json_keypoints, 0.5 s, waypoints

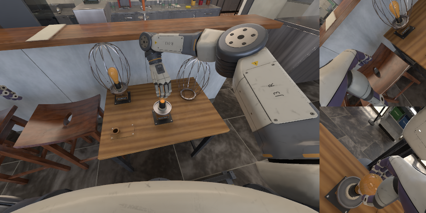R 529 -29 231, 1 0 -100, -91 -40 0, 51, tips 16 12 124, 22 77 125, 4 78 125, -12 73 122, -28 75 110. L 339 495 335, 0 0 -100, -100 0 0, 96, tips 15 12 123, 21 -106 124, 4 -106 125, -13 -107 122, -28 -104 102. Base. Head -1 51. Camera 127 -1 604, 63 -1 -78, -2 -100 0
{"right": {"points": [528.2, -29.1, 351.4, 561.2, -15.2, 231.5, 496.7, -43.8, 231.2], "thumb": [16.1, 12.0, 124.5], "index": [21.6, 77.1, 125.2], "middle": [3.5, 78.0, 125.3], "ring": [-12.4, 73.3, 122.0], "little": [-27.6, 75.0, 109.5]}, "left": {"points": [338.9, 494.9, 455.5, 280.8, 494.9, 335.5, 396.8, 494.9, 335.4], "thumb": [15.0, 12.0, 123.1], "index": [21.1, -105.6, 124.2], "middle": [4.0, -106.2, 125.3], "ring": [-12.6, -106.9, 121.5], "little": [-28.2, -104.4, 102.2]}, "base": [0.0, 0.0, 0.000], "head": [-0.022, 0.891]}

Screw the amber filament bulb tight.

{"right": {"points": [524.1, -28.8, 351.1, 550.1, -39.9, 231.2, 498.9, -17.6, 231.0], "thumb": [14.4, 34.4, 120.5], "index": [20.7, 68.6, 124.0], "middle": [3.8, 71.7, 123.9], "ring": [-12.4, 73.2, 122.1], "little": [-27.6, 74.8, 109.5]}, "left": {"points": [337.6, 494.5, 456.5, 279.6, 494.5, 336.4, 395.6, 494.5, 336.5]}, "base": [0.0, 0.2, 0.000]}
